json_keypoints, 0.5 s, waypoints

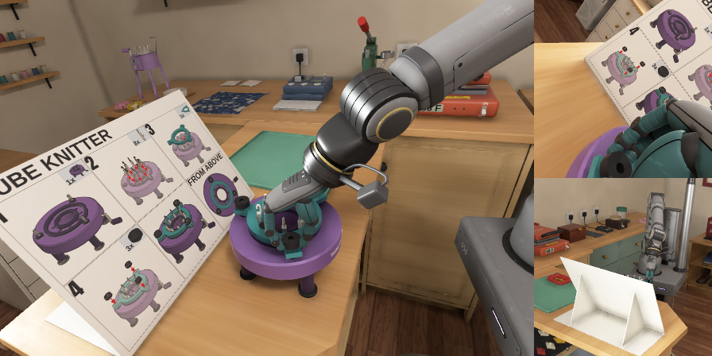R 483 131 120, 0 0 -100, 100 5 0, 18, tips 12 23 104, 19 53 106, 3 55 106. Base. Camera 419 448 425, 23 -82 -52, -97 -20 -11
{"arm": {"points": [483.8, 130.8, 240.3, 464.1, 130.2, 120.3, 502.5, 132.0, 120.2], "thumb": [11.9, 22.9, 104.1], "index": [18.6, 53.0, 105.7], "middle": [3.2, 54.9, 105.6]}, "base": [0.0, 0.0, 0.000]}

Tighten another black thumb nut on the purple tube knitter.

{"arm": {"points": [483.8, 131.2, 240.9, 473.0, 134.6, 120.8, 495.2, 126.3, 120.9], "thumb": [14.2, 40.7, 98.5], "index": [17.1, 37.9, 100.5], "middle": [3.6, 46.1, 102.1]}, "base": [-0.1, -0.1, 0.000]}
